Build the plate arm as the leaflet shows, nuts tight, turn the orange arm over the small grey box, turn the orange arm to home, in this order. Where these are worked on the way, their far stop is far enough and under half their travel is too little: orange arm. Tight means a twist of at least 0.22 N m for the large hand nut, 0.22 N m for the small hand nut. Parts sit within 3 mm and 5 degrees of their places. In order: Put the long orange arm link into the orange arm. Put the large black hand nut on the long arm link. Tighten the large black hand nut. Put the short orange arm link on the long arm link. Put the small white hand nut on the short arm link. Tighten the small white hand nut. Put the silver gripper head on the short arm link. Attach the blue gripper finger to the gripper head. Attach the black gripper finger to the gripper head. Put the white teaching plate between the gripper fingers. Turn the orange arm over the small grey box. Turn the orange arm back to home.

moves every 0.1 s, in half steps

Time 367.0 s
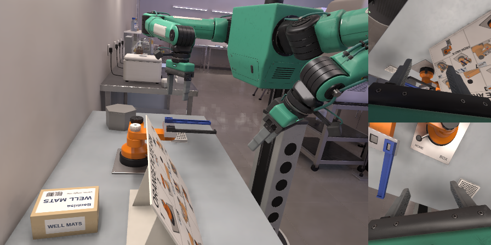C519 R498560491499600500433500574081e464497577 L554564402465587536430501429070e654471389

R507520592501468499504
R509526590501468499500
R510530587500468500504
R510534584500468500500
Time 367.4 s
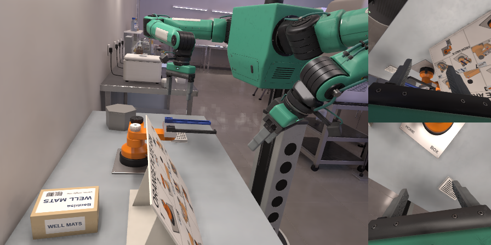C519 R500565510499600499417500556089e463500595 L554564402465587536430501429070e654471389

R510536584501468499504
R508536582501468499500
R507536584500468500504e516508578
R507538584500468500500 Le497502497
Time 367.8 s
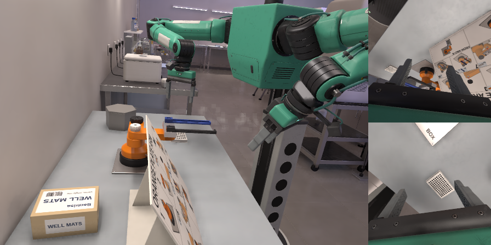C519 R501573527500600500406500535097e466503611 L554564402465587536430501429070e655472389

R505538585500468500503
R507536587500468500500
R508540585500468500504
R509544574500468500500
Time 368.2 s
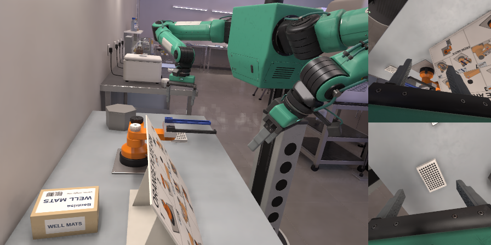C519 R503582544500600499401500512104e472505629 L554564403465587536430501429070e654471389

R508554561501470501500
R504568543501476501500
R499576525500482500500e510530510
R500576511500486500500 Le499502499
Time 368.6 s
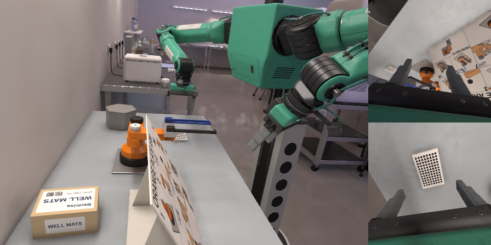C519 R504595553500600500400500494104e477510637 L554564403465587536430501429070e655472389

R500562503500488500500
R503542500500492500500
R503526500500496500500
hold
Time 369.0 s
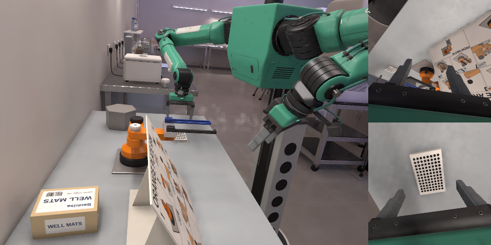C519 R504606553500600500401500487104e476515635 L554564402465587536430501429070e654471389

hold
hold
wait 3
R500500500
hold
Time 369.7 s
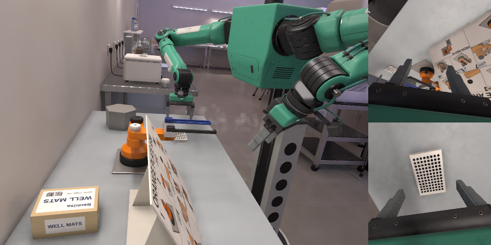C519 R503606553500600500401500487104e476515635 L554564402465587536430501429070e654471389

hold
hold
R503504503
R503510503500500500503
R503518503
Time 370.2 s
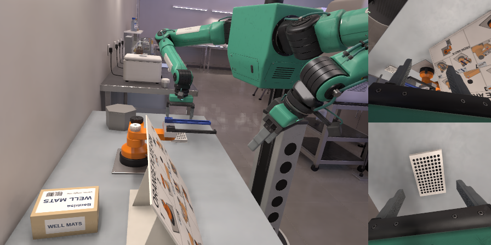C519 R504607553500600500401500487107e476516634 L554564402465587536430501429070e654471389

R503524503500500500495
R503532503
R501536501
R503538500
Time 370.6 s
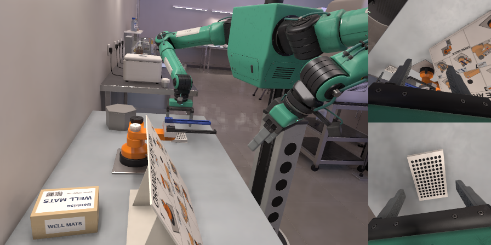C519 R504613553500600500401500487102e477520633 L554564402465587536430501429070e654471389

R503538500499500501497
R503536503
R501536504
R501532504
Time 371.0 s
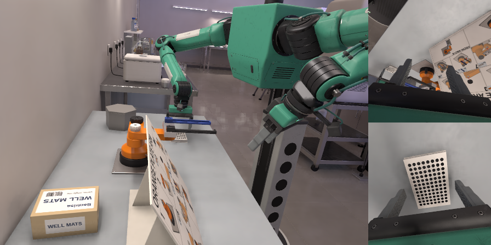C519 R504621553500600500401500487099e478525632 L554564402465587536430501429070e654471389

R503528503
R501520501
R501512501e496502490
R500504500
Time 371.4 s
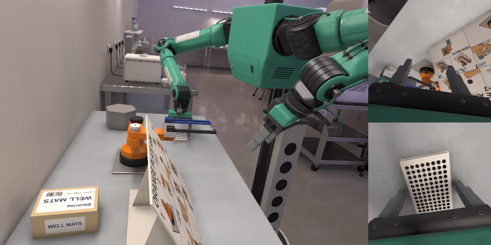C519 R504626553500600500401500487099e478527631 L554564402465587536430501429070e654471389

hold
hold
R503500503500500500494
hold
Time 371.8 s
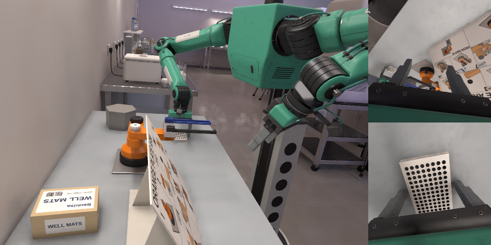C519 R504626553500600500401500487096e477527630 L554564402465587536430501429070e654471389

R501498501500500500494
R501498501500500500494
R501498501500500500494
R501500501500500500494
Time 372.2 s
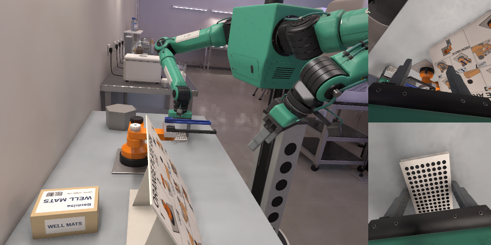C519 R504626553500600500401500487084e477527630 L554564402465587536430501429070e654472389

R500500503500500500494
R500500503500500500494
hold
R501500501500500500494
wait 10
R501492501
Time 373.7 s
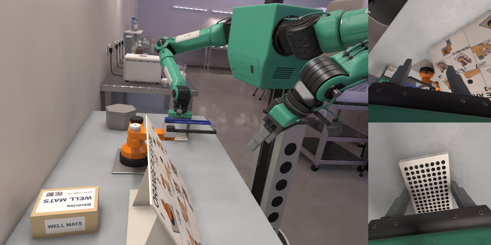C519 R504626553500600500401500487081e477527630 L554564402465587536430501429070e654472389

R501484501500502500500
R503468503500506500500
R503454503500508500500
R501440501500508500500
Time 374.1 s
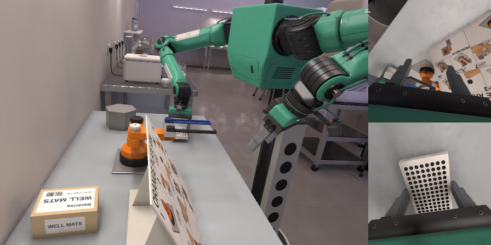C519 R504620553500600500400500491081e477524632 L554564402465587536430501429070e654472389

R501432501500508500500
R501430499499508499500e495462513
R502430496499510499500
R502432487500510500500
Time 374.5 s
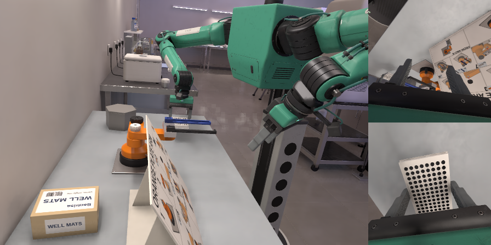C519 R504606552500600499400500497081e477517635 L554564402465587536430501429070e655472389

R502436482500512500500
R504442475500520500500
R504448472500528500500
R504454466500532500500e481488465
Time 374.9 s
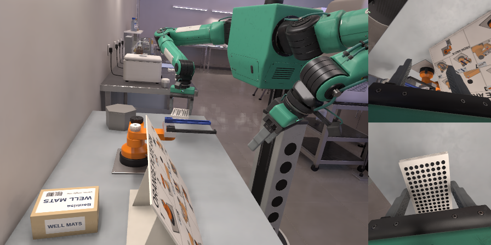C519 R505594547500600500401500511081e475513632 L554564402465587536430501429070e655472389

R503458459500534500500
R503460453500534500500
R506462451500532500500
R506462451500532500500
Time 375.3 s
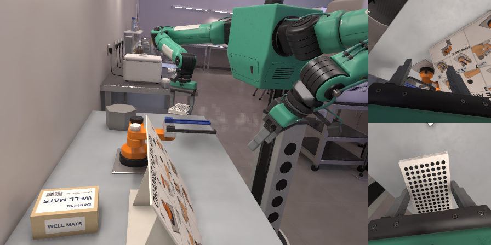C519 R505585538500600500406500535081e470512622 L554564402465587536430501429070e655472389

R506462451500534500500
R505460452500534500500
R505460452500532500500
R505462449499532501500e487488441
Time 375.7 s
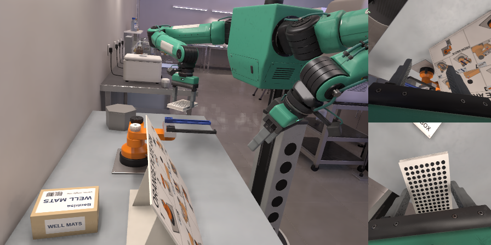C519 R506577527500600500417500556081e467511611 L554564402465587536430501429070e655472389

R506466448499534501500
R508470447500534500500
R506476445499532499500
R508478444500530500500
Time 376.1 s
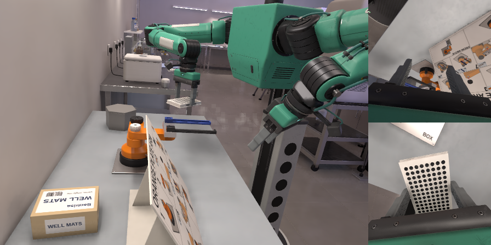C519 R507571515500600500433500575081e464510598 L554564402465587536430501429070e654471389

R511480441500530500500
R511482438499528501500
R509486437497526500500e501496434
R508490435500526500500
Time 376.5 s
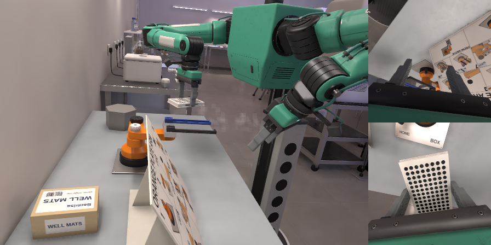C519 R508568502500600500450500587081e464510584 L554564402465587536430501429070e655472389

R508494435500526500500
R508496432499526501500
R508496432499524501500
R510496434499524501500
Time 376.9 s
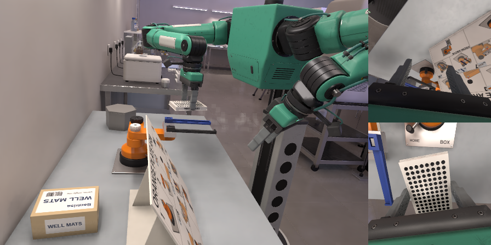C519 R510567487500600500467500595081e466511569 L554564402465587536430501429070e655472389

R511500435499524499500
R511500441499522499500
R509498451499520501500
R507496466499514501500
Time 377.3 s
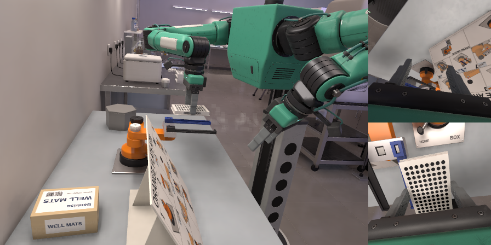C519 R511567474500600500483500599081e469512557 L554564402465587536430501429070e655472389

R504496480500508500500
R502498493500504500500
hold
hold
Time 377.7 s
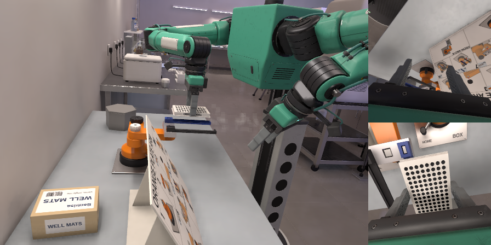C519 R512567471500600500487500599081e470512555 L554564402465587536430501429070e655472389

hold
hold
R501498499
R502498493
R503498486
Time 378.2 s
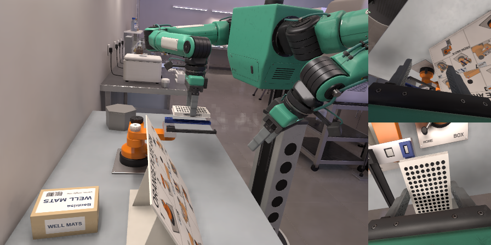C519 R512567470500600500487500599081e470512554 L554564402465587536430501429070e655472389

R504498477
R504498472
R504498469
R504498466
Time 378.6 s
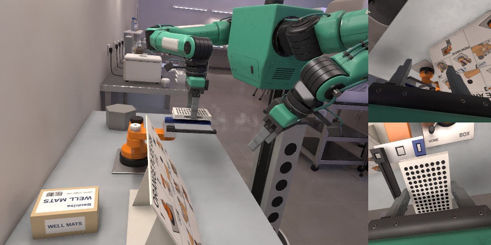C519 R512567464500600500487500599081e472512549 L554564402465587536430501429070e655472389

R504498466
R505498468
R505498468
R505498470
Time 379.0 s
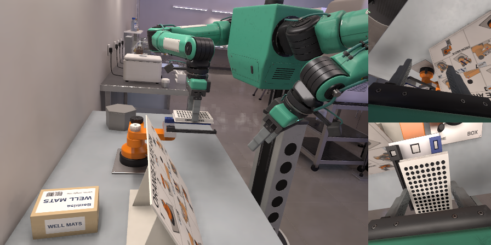C519 R513567456500600500487500599081e476511542 L554564402465587536430501429070e655472389

R504500477
R503504489
R503506497
hold
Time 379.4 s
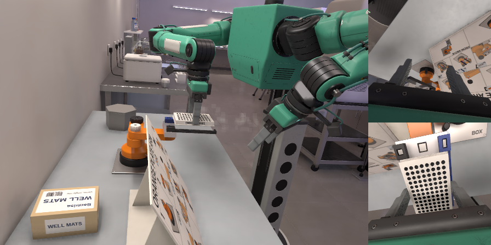C519 R513568453500600500487500599081e477512539 L554564402465587536430501429070e655472389

R501500504
hold
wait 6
R503498503
R504498504
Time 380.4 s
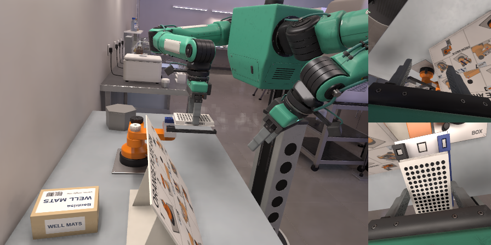C519 R513569453500600500487500599081e477512539 L554564402465587536430501429070e655472389

R504500504
R503500503
R503500503
R501502501
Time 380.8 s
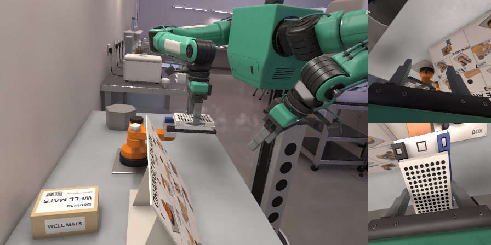C519 R514569454500600500487500599081e477512539 L554564402465587536430501429070e655472389

R501504501
R501504501
R503504503
R503504503
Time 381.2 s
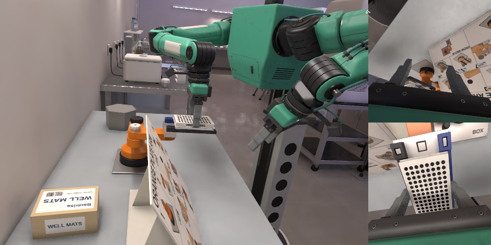C519 R514570453500600500487500599081e477513539 L554564402465587536430501429070e655472389

R503504503
R500504503
R500504503
R500502503
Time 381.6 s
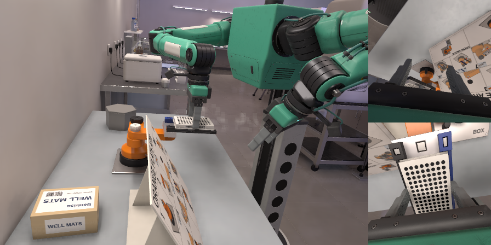C519 R514572454500600500487500599081e477514539 L554564402465587536430501429070e655472389

R500502503
R500502503
R501502501
R503502503
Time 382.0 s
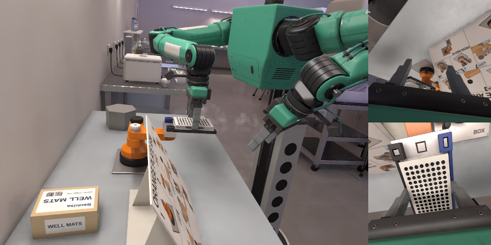C519 R514572453500600500487500599081e478514539 L554564402465587536430501429070e655472389

hold
R503502503499500499500
hold
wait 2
R501500504499500499514
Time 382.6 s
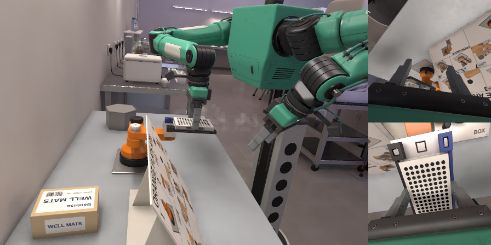C519 R514573454500600500487500599081e478514539 L554564402465587536430501429070e655472389

R501500504499500499506
hold
hold
R501498501500500500510
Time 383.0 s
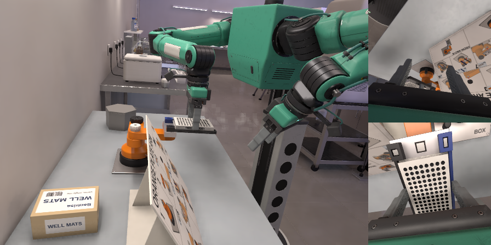C519 R514573454500600499487501599087e477514540 L554564402465587536430501429070e655472389

hold
R503496503
hold
hold
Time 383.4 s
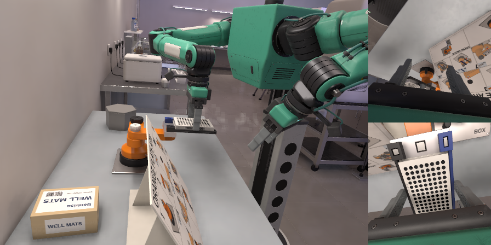C519 R514573454500600500487501599097e477514540 L554564402465587536430501429070e655472389

hold
R501496501
R501492501
R501482501
R503472503
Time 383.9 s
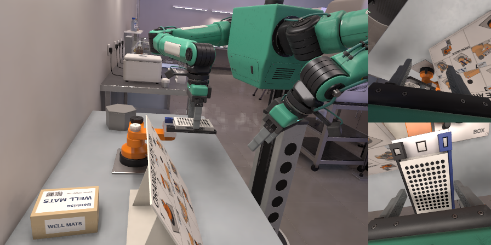C519 R514570454500600500487500599097e477514540 L554564402465587536430501429070e655472389

R500464503
R500460503
R500460503
R501462501
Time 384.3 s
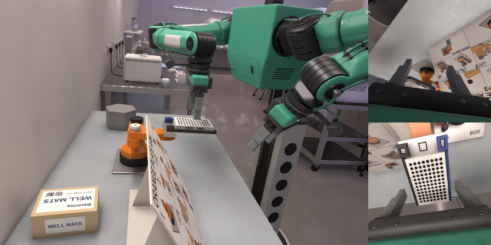C519 R513563454500600499487501599097e477510540 L554564402465587536430501429070e655472389

R503470500
R504480502
R503488503
R501494504
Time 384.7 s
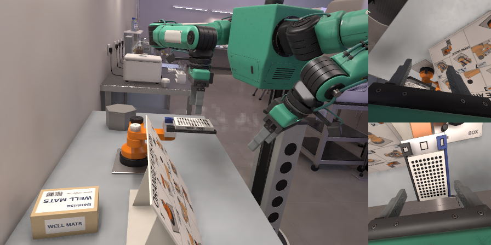C519 R514559453500600499487501599097e477507539 L554564402465587536430501429070e655472389

hold
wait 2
R498498504500498500500
R491498505500492500503
R483496508500486500500
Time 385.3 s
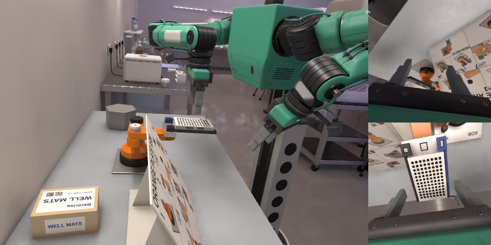C519 R513559454500600500485500599100e476507540 L554564402465587536430501429070e655472389

R476498509500478500494
R467498509500472500500
R463496510500468500497
R463496510500468500500
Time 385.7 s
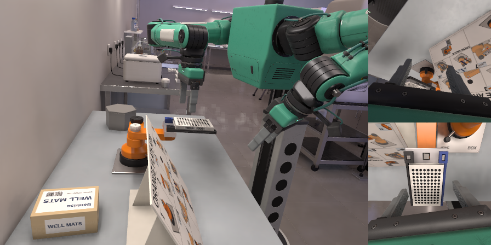C519 R506559455500600500466500594091e475506543 L554564402465587536430501429070e655472389

R463498510500466500500
R464498511500466500500
R463498513499468501496
R461498514499468501500
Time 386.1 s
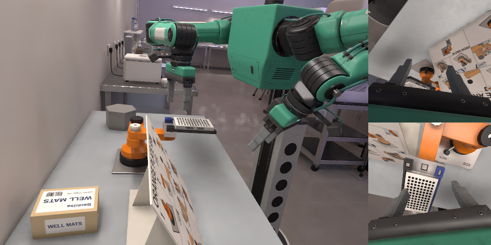C519 R498559457500600500445500583087e473505547 L554564402465587536430501429070e655472389

R461496511500468500500
R461496511500468500500
R461498511500468500496
R463498513500466500500
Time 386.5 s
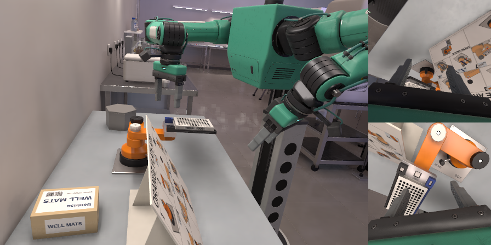C519 R490559459501600500427500568083e471504550 L554564402465587536430501429070e655472389

R463498513499466501500
R463502513499468501500
R464504511501468501496
R467506512501468501500
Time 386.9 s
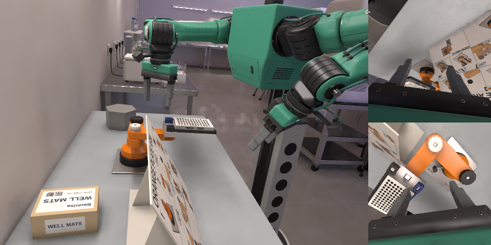C519 R482559461500600500412500548079e470504553 L554564402465587536430501429070e655472389

R468506510500466500500
R470510509500466500500
R470512509500468500497
R471514510499468501500
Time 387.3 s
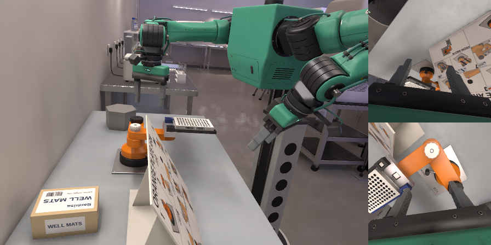C519 R475562462500600501403500526076e469504555 L554564402465587536430501429070e655472389

R471516510499468501500
R471518510500468500500
R471516513500468500497
R473514512500470500507
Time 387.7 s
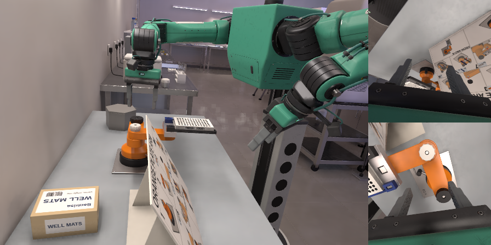C519 R469565464500600500400500502073e468506557 L554564402465587536430501429070e655472389

R477512510500474500500
R487510507500482500500
R491506505500490500500
hold
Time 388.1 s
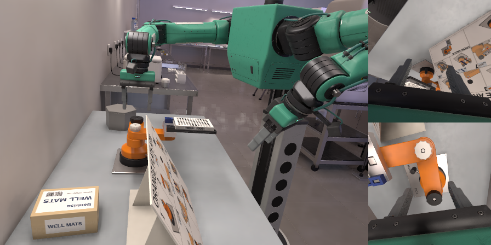C519 R465568465500600501401500488073e468507558 L554564402465587536430501429070e655472389

R500498503499498501500
hold
hold
R503502503
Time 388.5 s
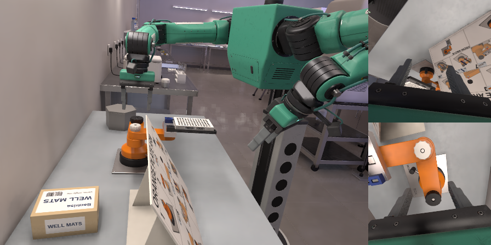C519 R465568465499600500401499487073e468507558 L554564402465587536430501429070e655472389

R503508503
R503520500
R501528499
R503536500499500499500
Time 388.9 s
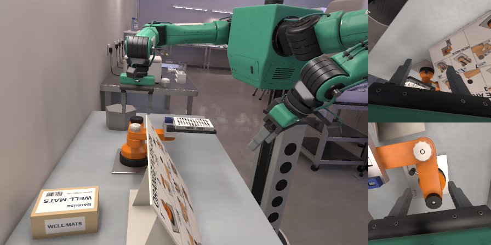C519 R465572465500600500401500487073e469509558 L554564402465587536430501429070e655472389

R501540501
R501542504
R501542504500500500503
R503542503
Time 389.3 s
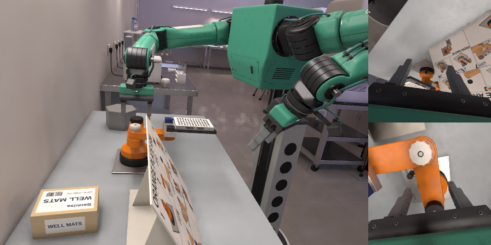C519 R465581465500600500401500487076e469514557 L554564402465587536430501429070e655472389

R501540501500498500497
R501536501
R503532503
R504522504
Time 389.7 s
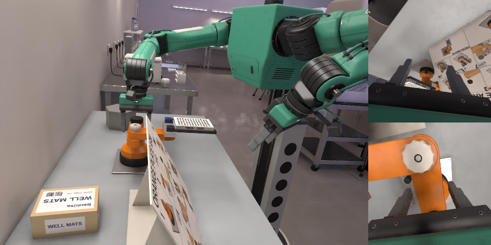C519 R465589464501600500401501486073e471518557 L554564402465587536430501429070e655472389

R504512504
R501504504
R500500503500500500503
R501498501500500500497
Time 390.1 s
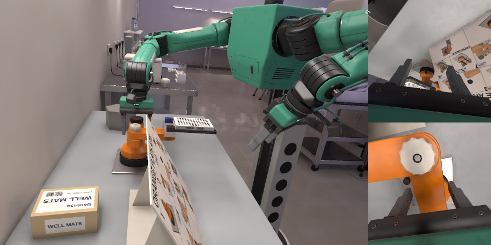C519 R465591465501600500401501486073e471519557 L554564402465587536430501429070e655472389

hold
R501498501500500500497
R500498503500500500497
R501498504499500501497
